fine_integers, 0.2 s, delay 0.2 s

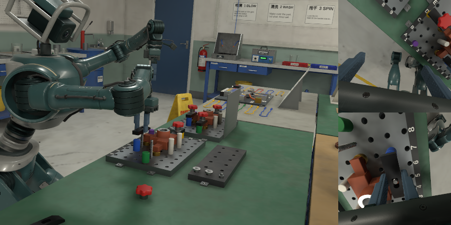R 383 -36 100, 1 0 -100, -88 47 0, 26. L 425 225 263, 0 0 -100, 0 -100 0, 110. Base. Camera 376 -1268 467, 8 97 -24, 100 -7 7
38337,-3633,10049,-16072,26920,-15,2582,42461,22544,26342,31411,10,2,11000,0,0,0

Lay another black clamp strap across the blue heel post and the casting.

38282,-3687,8203,-16069,26923,-8,15,42456,22532,26343,31409,7,0,11000,-5,4,3
